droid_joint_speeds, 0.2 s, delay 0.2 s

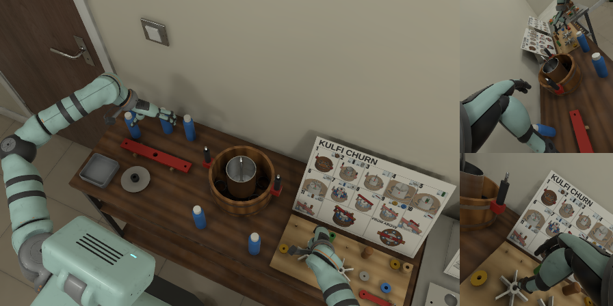R joints 37 89 -47 118 68 -46 75, 472 -332 132, 4 23 -97, 100 -6 2, 34, tips 13 7 105, 13 71 106, 5 37 62. L joints 84 72 -65 85 137 -76 -12, 556 245 294, 0 0 -100, -48 88 0, 81, tips 13 26 94, 18 -105 94, 4 -105 95. Torso joints 265. Base. Camera 24 -319 1352, 44 25 -86, 43 -90 -4

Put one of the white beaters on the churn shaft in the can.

[-0.18, -0.22, -0.01, -0.17, -0.31, 0.07, 0.15, 0.58, 0.000, 0.000, 0.000, 0.000, 0.000, 0.000, 0.000, 0.000, 0.000, 0.00, 0.01, 0.00, 0.01, 0.00, 0.00, 0.00, 0.00, 0.000, 0.000, 0.000, 0.000, 0.000, 0.000, 0.000, 0.000, 0.000, 0.000, 0.000, 0.000, 0.00]
